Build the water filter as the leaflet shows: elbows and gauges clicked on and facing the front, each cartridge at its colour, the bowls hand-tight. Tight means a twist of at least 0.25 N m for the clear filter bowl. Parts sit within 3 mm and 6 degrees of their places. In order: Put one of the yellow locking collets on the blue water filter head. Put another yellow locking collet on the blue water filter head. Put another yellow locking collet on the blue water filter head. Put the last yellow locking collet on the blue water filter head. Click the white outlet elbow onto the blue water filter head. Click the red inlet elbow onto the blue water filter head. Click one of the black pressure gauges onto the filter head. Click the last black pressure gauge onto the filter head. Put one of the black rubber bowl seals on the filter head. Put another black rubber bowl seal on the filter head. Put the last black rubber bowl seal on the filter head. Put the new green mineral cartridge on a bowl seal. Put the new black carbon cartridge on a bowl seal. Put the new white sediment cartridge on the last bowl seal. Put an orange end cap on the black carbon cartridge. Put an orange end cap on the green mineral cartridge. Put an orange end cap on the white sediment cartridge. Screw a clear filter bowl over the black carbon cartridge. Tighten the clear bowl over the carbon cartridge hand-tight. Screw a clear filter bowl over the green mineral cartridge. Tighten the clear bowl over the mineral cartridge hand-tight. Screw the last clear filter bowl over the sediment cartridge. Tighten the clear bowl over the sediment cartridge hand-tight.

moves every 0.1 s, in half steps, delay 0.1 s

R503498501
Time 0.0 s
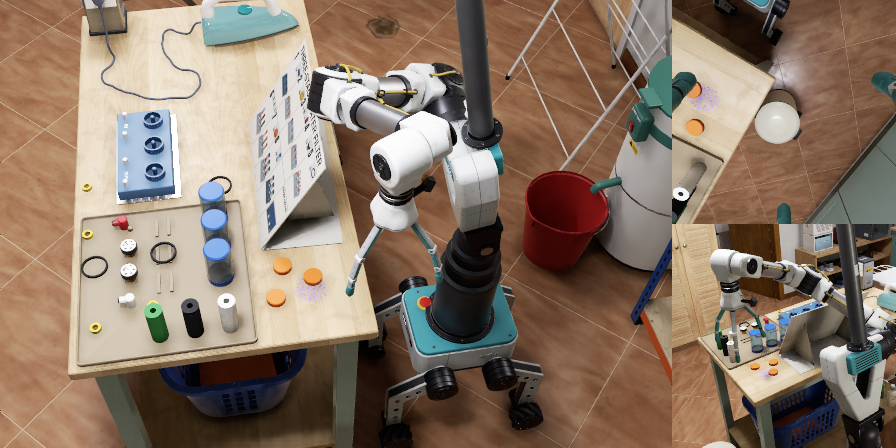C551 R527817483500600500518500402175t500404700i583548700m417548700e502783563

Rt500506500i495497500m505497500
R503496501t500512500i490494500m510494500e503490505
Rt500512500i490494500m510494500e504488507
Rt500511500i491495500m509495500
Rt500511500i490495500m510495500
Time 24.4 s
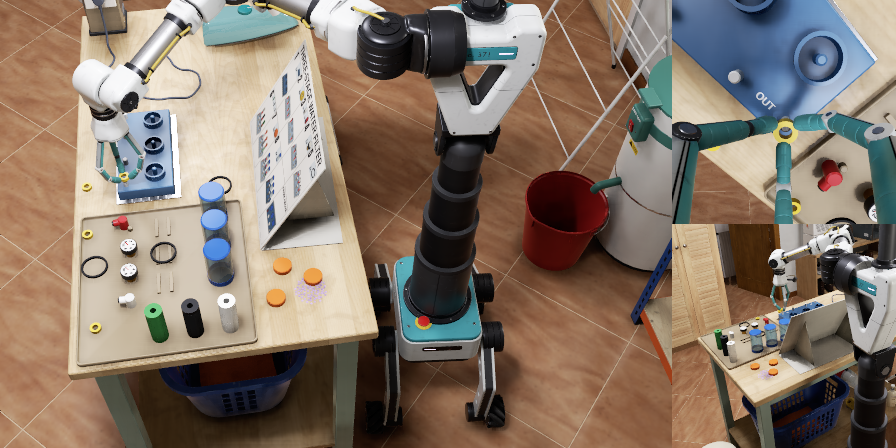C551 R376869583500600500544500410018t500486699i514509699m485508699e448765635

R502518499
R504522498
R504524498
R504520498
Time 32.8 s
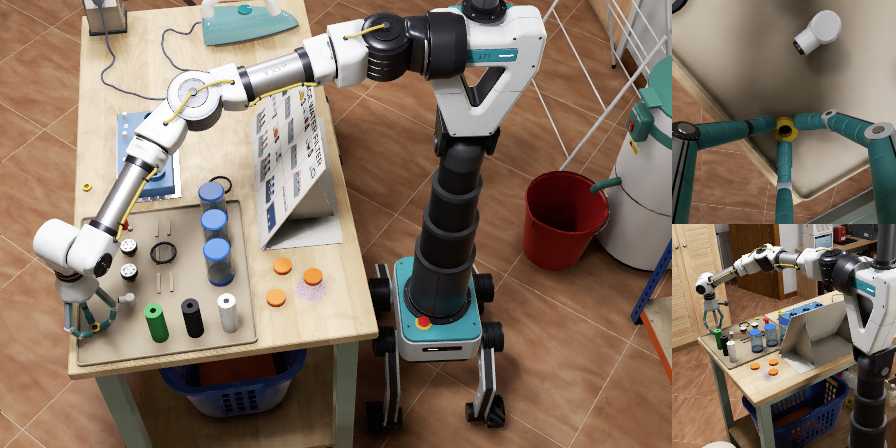C551 R374881487500600500555500416018t500485699i515508699m487508700e436775549

R505444561
R503444596
R502448628
R502454655
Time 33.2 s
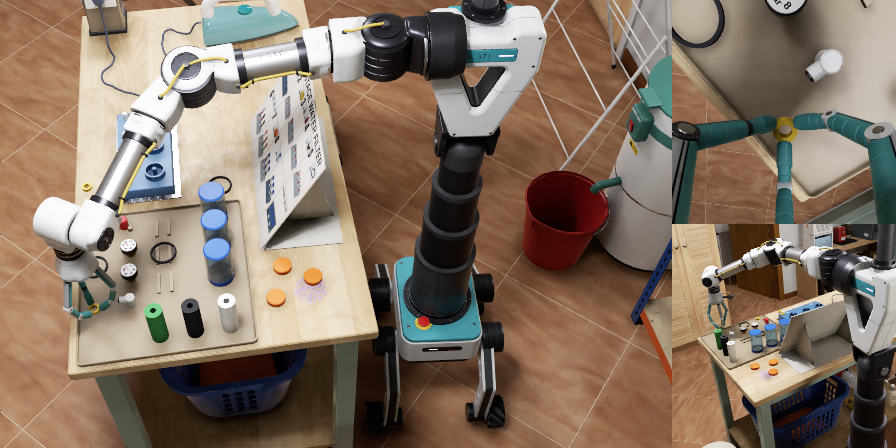C551 R374873496499600500555500416018t500485699i515508699m487508700e432771562

R504460665e495486654
R503466673e505490651
R504470674501500497500e515496644
R502472675
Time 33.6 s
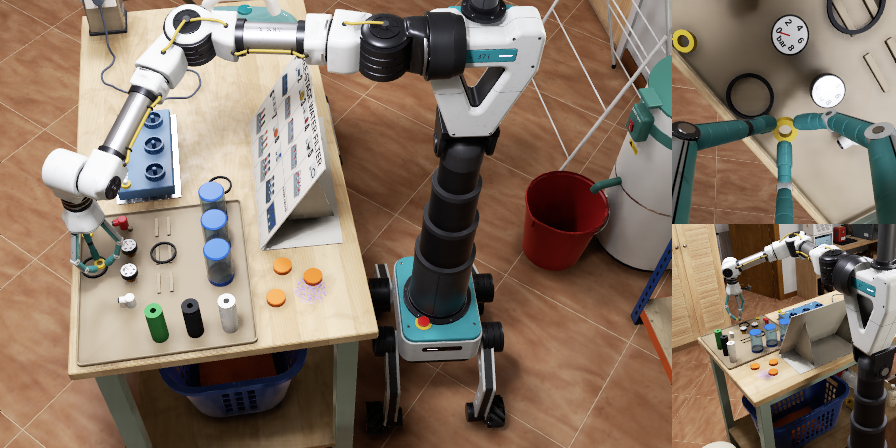C551 R373867522499600500555501416018t500485699i515508699m487508700e431768589

R502476675i489495497m511494496
R502480675
R501480674e544490613
R501482674e546492605
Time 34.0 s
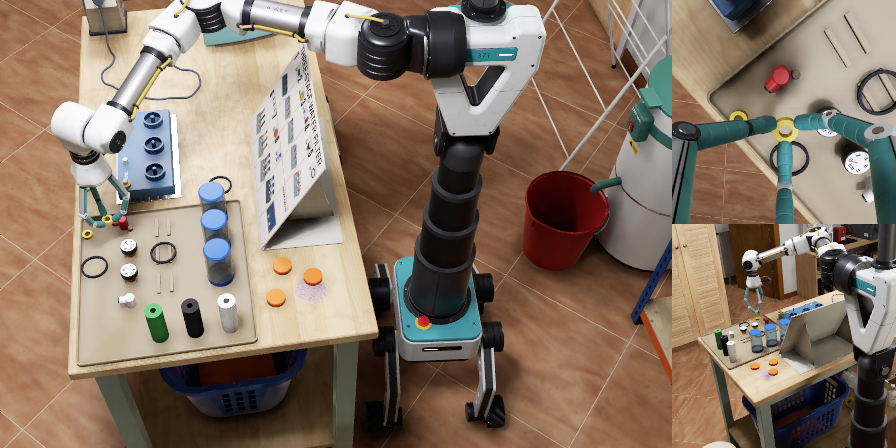C551 R373864550500600500555500416018t500486699i515509699m487509700e436766612

R502486675e550496598
R501490674e547496586
R500496667e545496573
R501502651e541502560
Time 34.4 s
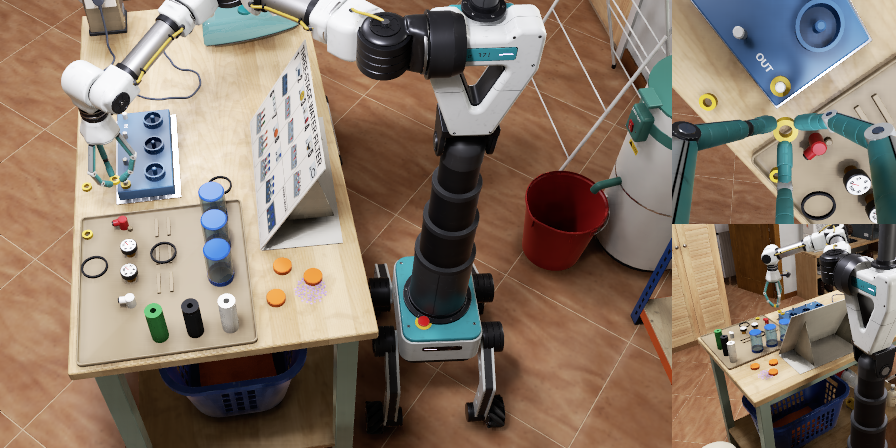C551 R373862578500600500555500416018t500486699i514509699m487509700e445764631

R501512626e529510541
R501522592
R503528557
R503524528
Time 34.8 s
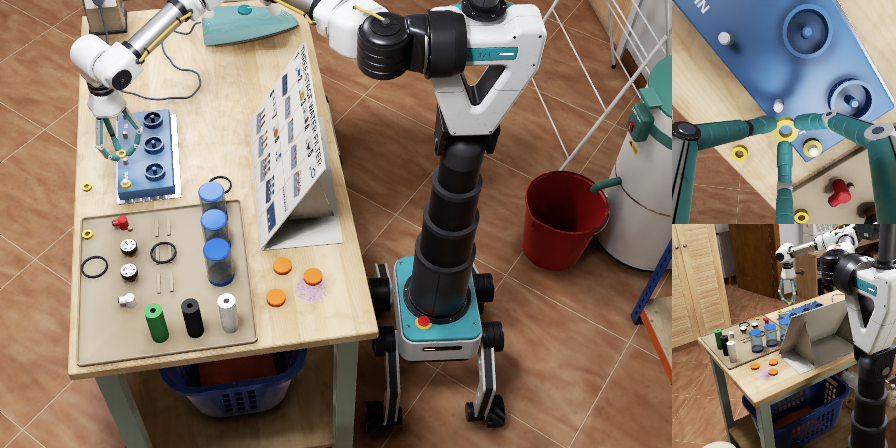C551 R373864598500600500555500416018t500486699i514509699m487509700e452764640

R503518510
R503512501
hold
hold
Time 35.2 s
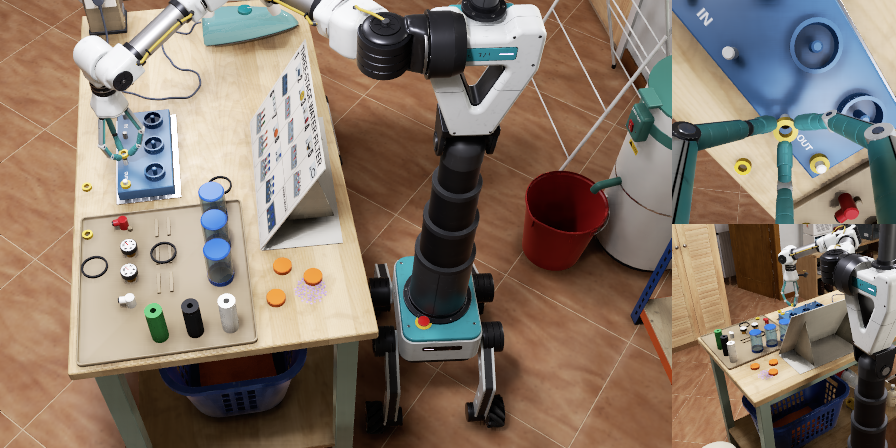C551 R373868601500600500555500416018t500486699i514509699m487509700e452765641

hold
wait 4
Rt500507498i489493496
hold
hold
